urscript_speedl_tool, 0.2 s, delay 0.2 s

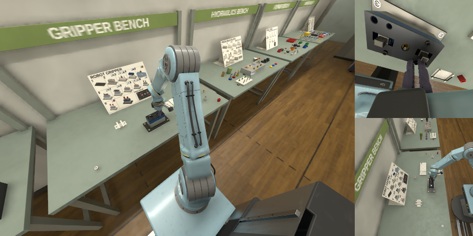R -119 569 571, 0 100 0, 29 0 96, 8. Base. Camera 666, 0 73 68, 100 0 0

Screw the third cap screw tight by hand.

speedl(in_tool([0.006, 0.003, 0.000, -0.01, 0.02, 2.23]), a=5)
rq_move(254)
set_base([0.000, 0.000, 0.00])
